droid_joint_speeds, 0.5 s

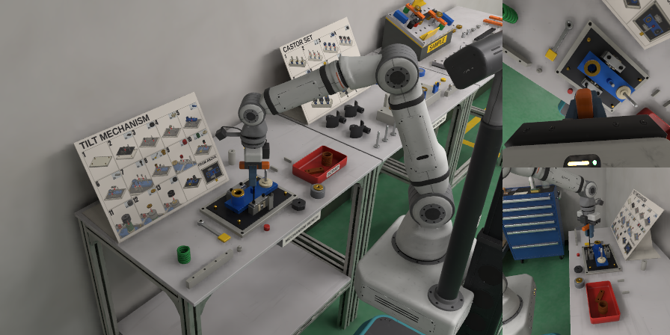R joints -29 15 103 0 61 169, 489 234 136, 1 1 -100, 63 -78 0, 17. Torso joints 404. Camera -320 1263 1081, 51 -64 -57, -78 -62 0

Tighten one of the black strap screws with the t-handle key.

[0.00, -0.02, -0.02, 0.01, 0.04, -0.56, 1.00, 0.000]
